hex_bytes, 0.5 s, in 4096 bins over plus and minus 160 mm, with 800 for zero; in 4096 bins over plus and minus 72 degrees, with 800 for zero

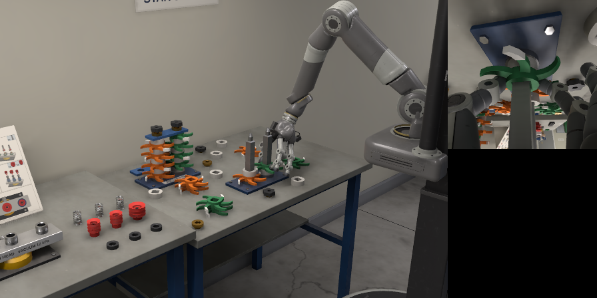R 180 833 2078, -44 85 -29, 52 -2 -85, 46, tips 0 -36 176, 30 94 176, 0 34 178, -30 95 176. Base. Camera 903, 0 35 94, 100 -1 0

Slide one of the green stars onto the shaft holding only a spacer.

7DB7FF78E800800800A068007458188008367E28008E58238008417DF800800800
